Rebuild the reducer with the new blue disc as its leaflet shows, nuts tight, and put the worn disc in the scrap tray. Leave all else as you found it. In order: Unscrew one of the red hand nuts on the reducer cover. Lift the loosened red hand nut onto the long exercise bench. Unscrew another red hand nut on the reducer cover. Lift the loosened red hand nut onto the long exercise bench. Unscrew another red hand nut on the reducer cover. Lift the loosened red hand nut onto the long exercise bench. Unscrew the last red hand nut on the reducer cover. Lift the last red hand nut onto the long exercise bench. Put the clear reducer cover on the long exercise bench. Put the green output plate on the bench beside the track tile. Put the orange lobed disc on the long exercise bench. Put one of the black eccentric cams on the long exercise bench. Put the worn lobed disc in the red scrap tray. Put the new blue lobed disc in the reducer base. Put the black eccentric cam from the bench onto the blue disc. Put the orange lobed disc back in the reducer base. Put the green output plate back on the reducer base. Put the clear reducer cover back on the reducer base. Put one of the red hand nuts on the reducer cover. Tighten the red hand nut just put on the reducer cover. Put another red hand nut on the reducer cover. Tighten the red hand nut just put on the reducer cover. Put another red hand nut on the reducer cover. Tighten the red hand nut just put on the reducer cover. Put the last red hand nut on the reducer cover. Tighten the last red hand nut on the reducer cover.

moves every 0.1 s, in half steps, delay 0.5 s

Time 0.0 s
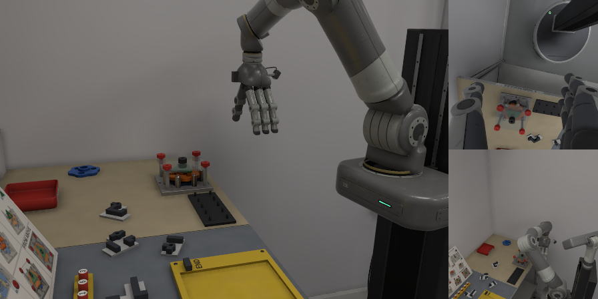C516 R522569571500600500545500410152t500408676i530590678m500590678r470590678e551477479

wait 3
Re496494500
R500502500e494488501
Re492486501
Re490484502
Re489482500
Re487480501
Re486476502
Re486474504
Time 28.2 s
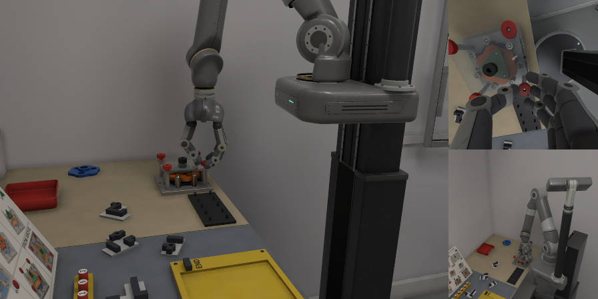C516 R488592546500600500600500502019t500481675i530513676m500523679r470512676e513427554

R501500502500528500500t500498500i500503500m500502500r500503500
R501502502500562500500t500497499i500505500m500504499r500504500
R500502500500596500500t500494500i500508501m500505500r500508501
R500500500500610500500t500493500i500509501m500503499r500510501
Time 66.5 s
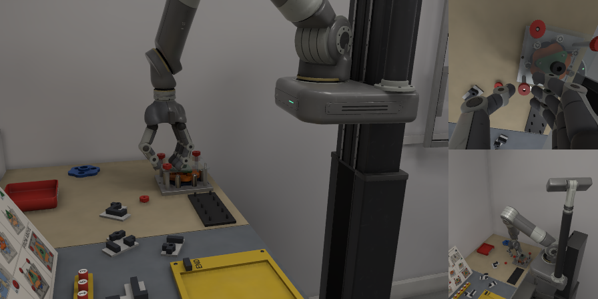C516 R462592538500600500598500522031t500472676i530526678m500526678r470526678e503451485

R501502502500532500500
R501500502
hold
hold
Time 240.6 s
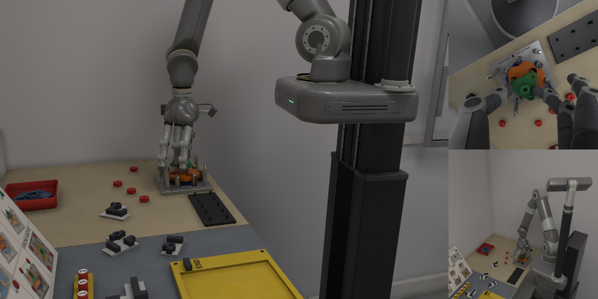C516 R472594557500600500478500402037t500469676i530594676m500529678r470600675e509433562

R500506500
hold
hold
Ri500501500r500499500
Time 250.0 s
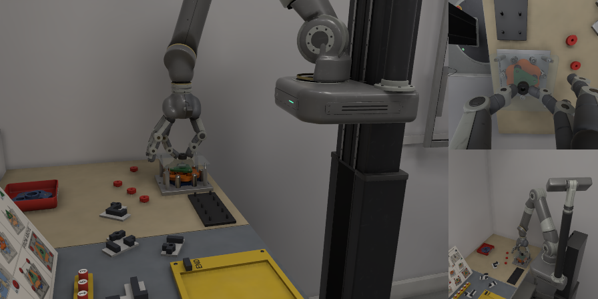C516 R471590556500600500403500474019t500477675i530594676m500520678r470594676e509430554

hold
hold
hold
Rt500510496m500485494
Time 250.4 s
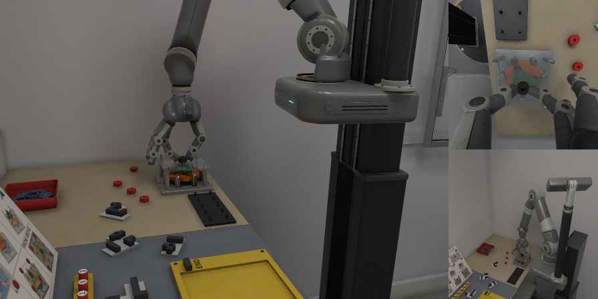C516 R472593556500600500403500474019t500477675i530594676m500520678r470594676e507431554

Rt500501500m500498500
R500498500t500499500m500501500
R500496500t500497500m500502500
R500488500t500496500m500503500
R500476500t500494500i500507497m500506500r500507497
R502462499i500518490r500518490
R502456499t500497500i500518490r500520489
R500472500i500516490r500519488
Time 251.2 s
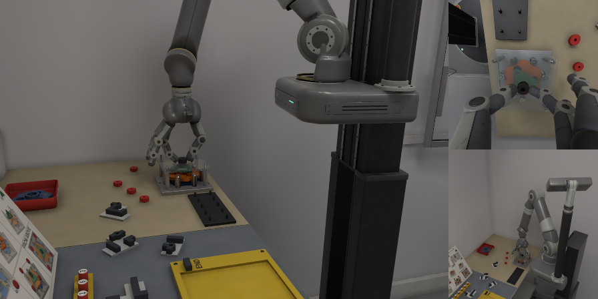C516 R471592556500600500403500474023t500476676i530594676m500522678r470594676e507431554

R498492501i500512492r500514490
Ri500510492r500509493
Ri500508494r500505495
Rt500499500
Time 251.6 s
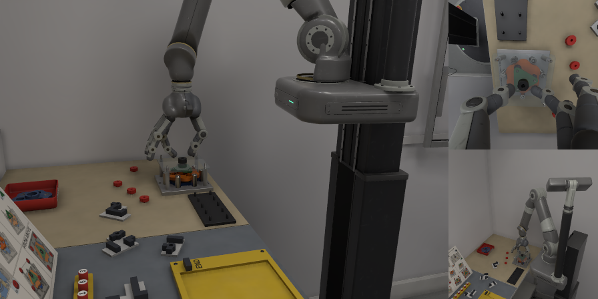C516 R472586556500600500404500474034t500470676i530605671m500527678r470605671e514426553

Rt500490504i500498502m500509503r500498502
R500500500t500470506i500485511m500525504r500489507
Rt500451504i500476517m500546503r500479513
Rt500447497i500473515m500548498r500479513
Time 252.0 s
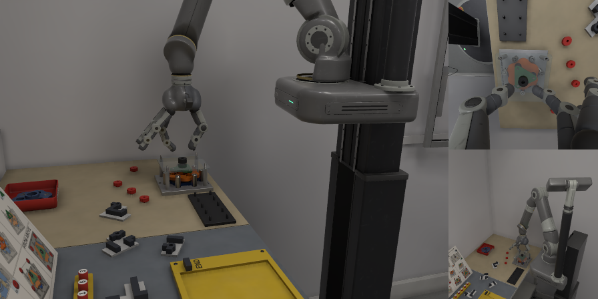C516 R471584556500600500403500474035t500470676i530620660m500528678r470622659e515426553

Rt500463494r500481510
Rt500479494m500521495
Ri500498500
hold
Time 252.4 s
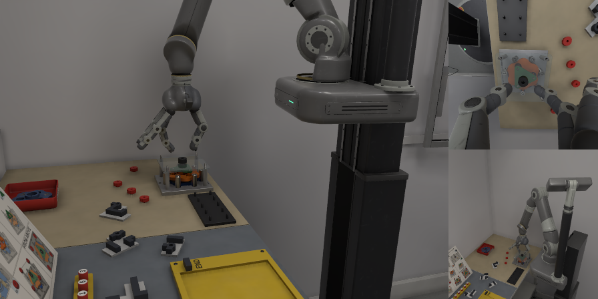C516 R471584556500600500403500474066t500454681i530613666m500544682r470614666e515426553

R498500501t500502499i500496500m500496499r500495500
R488500508500504500500t500511499i500488500m500488500r500487500
R476498515500508500500m500488500
R457498530500514500500t500510499i500489499m500489499r500489499
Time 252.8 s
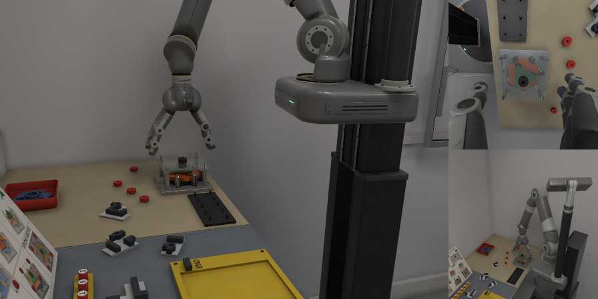C516 R471584556500600500403500474152t500411677i530591678m500587679r470592678e515426553

R436498545500522500500t500508500i500489500m500489500r500489500
R422498554500526500500t500507500i500489500m500488500r500488500
R415498558500528500500t500506500i500488500m500488500r500488500
R414496559500530500500t500507500i500489500m500488500r500488500
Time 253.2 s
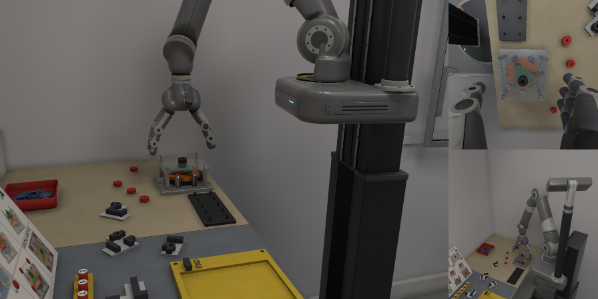C516 R470584557500600500403500476142t500416677i530582679m500581678r470582679e514427553

R414498559501530502500t500508500i500488500m500488500r500488500
R418510555501526502500t500508500i500488500m500488500r500488500
R426524549501524502500t500509500i500488500m500488500r500488500
R443546538501518502500t500510500i500488500m500488500r500488500
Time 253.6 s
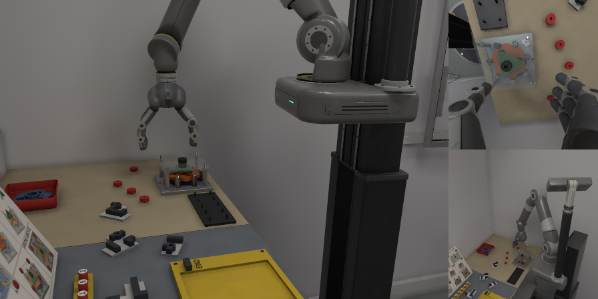C516 R455583567501600500400500492119t500425676i530569678m500567678r470568678e507433558

R460564527500512503500t500511500i500488500m500488500r500488500
R479570516500508503500t500511499i500488500m500488500r500488500
R494564505t500511500i500488500m500488500r500488500
R500538500t500510500i500488500m500488500r500488500
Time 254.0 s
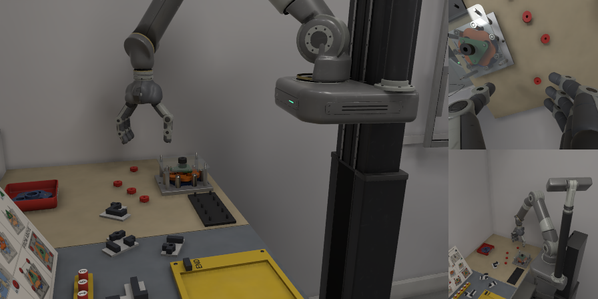C516 R439584578501600500401501512100t500432676i530556678m500555678r470556678e500440561

R502512499t500512500i500489500m500495500r500494500
Rt500512500i500495500m500495500r500495500
Rt500512500i500496500m500497500r500496500
Rt500512500
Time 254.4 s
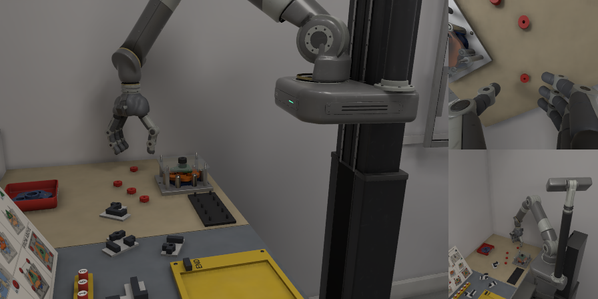C516 R429596585501600499403501523075t500443676i530542678m500541678r470542678e490453565

Rt500501500m500499500r500499500
Rt500509498i500494499m500495499r500494499
R500500500t500505500i500499500m500499500r500499500
R500506500i500501500
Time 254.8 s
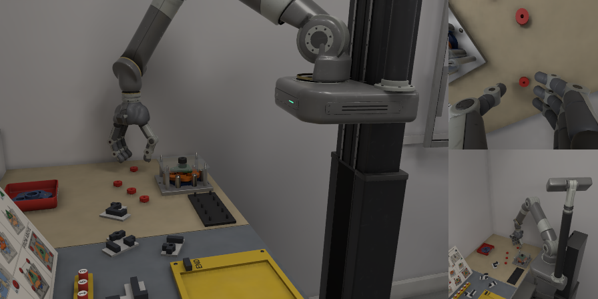C516 R429601585500600499403500523050t500457676i530530678m500530678r470531678e489456565

R499512498t500502500i500501500m500501500r500501500
R499516498t500502500i500502500m500501500r500502500
R499516498m500501500
R498514501
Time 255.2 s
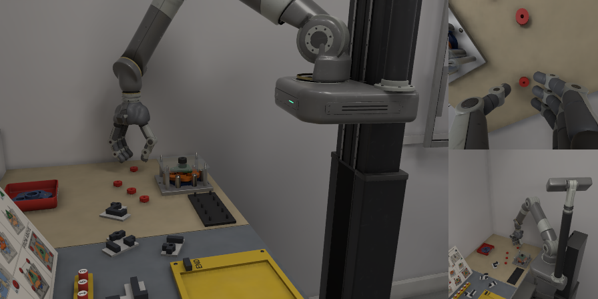C516 R429601585500600499403500523039t500465676i530526678m500527678r470526678e489456565

R498512501
R500518500
R502524499
R502520499
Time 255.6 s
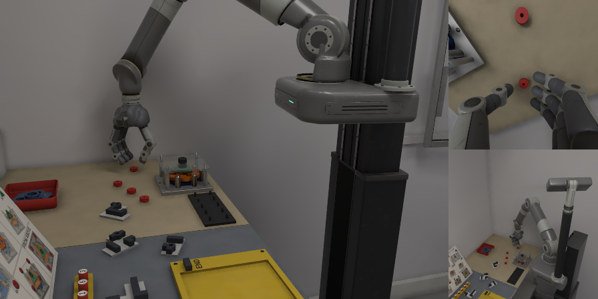C516 R429604584500600499403500523036t500468676i530527678m500527678r470527678e488457566

R500512500
R500506500
hold
hold
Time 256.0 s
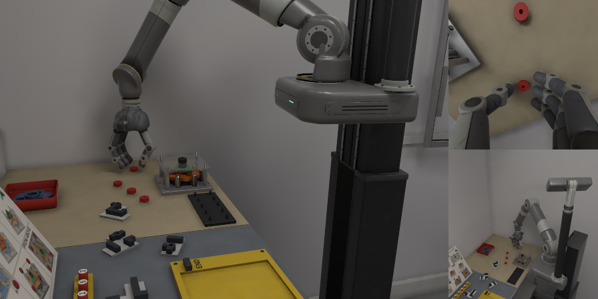C516 R429608584500600499403500523035t500469676i530528678m500528678r470528678e486461566

Rt500504500i500496500m500496500r500496500
Rt500512500i500488500m500489500r500488500
Rt500512500m500489500
Rt500502500i500499500m500499500r500499500
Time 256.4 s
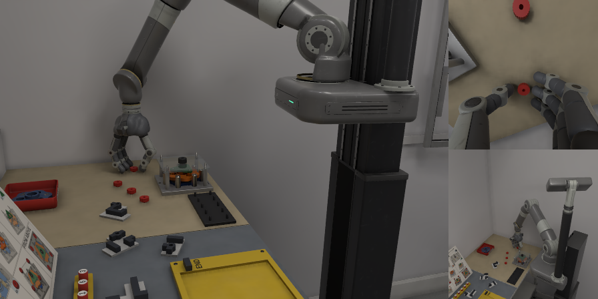C516 R429610584500600499403500523035t500469676i530528678m500528678r470528678e485462566

Rt500502498i500501499m500499499r500501499
Rt500505497i500500499m500496498r500500499
R500498500t500508497i500496499m500494498r500497499
R500490500
R500478500500498500500t500507498m500493498r500497499
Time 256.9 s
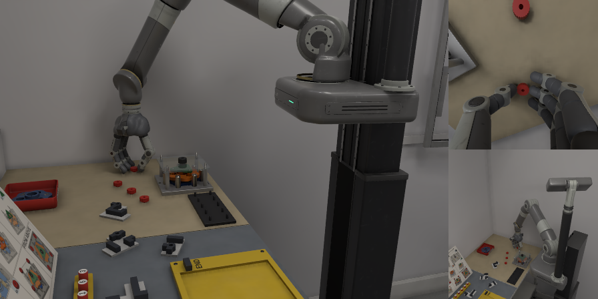C516 R429610584500600499403500523021t500477676i530518678m500521679r470519678e485462566

R500458500500482500500i500498499m500492498
R500436500500462500500r500498500
R501420502500434500500e541450520
R504416499500406500500m500491497e549450526
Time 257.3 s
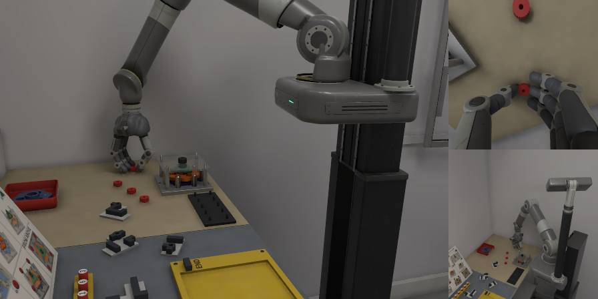C516 R429610584500600499403500523020t500478675i530519677m500522678r470519677e485462566

R514426498502396499500m500490497r500499500e550454528
R526438493502394499500e552458526
R543456492499394498500e552462526
R560472487499394498500e553464525
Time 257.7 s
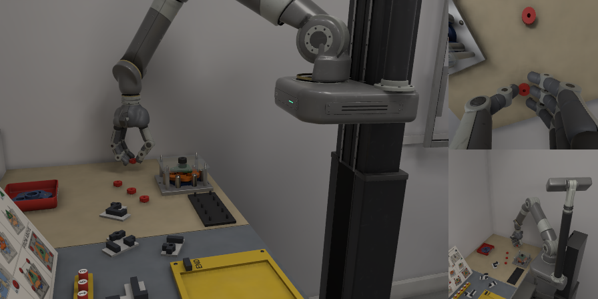C516 R429601584500600500400500509020t500480675i530516676m500523678r470517676e489456567

R573486484500394500500
R584496480500394500500
R588500482499394498500
R588500482500394497500
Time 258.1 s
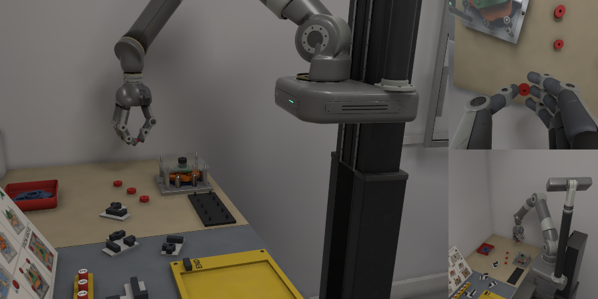C516 R432585584499600500422500438019t500480675i530516676m500523678r470516677e501445572

R588500482500394497500
R588500479499396498500
R585500482499398498500
R578502483500404500500
